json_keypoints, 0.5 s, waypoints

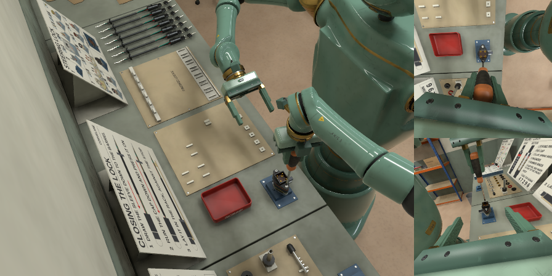R 379 -82 992, 1 93 -36, 100 -1 1, 95. L 386 117 1036, 0 -1 -100, -96 28 0, 29. Base. Camera 793 515 1919, -22 -52 -82, -89 45 -5
{"right": {"points": [377.7, -194.6, 1034.3, 321.5, -81.9, 991.0, 436.7, -82.9, 992.3]}, "left": {"points": [386.0, 117.4, 1155.9, 362.5, 123.4, 1035.9, 409.4, 109.7, 1035.9]}, "base": [0.0, 0.0, 0.000]}

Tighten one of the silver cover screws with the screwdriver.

{"right": {"points": [377.6, -194.7, 1034.4, 321.4, -82.1, 991.0, 436.6, -83.0, 992.3]}, "left": {"points": [387.4, 118.1, 1156.4, 380.4, 110.2, 1036.4, 393.4, 125.4, 1036.3]}}
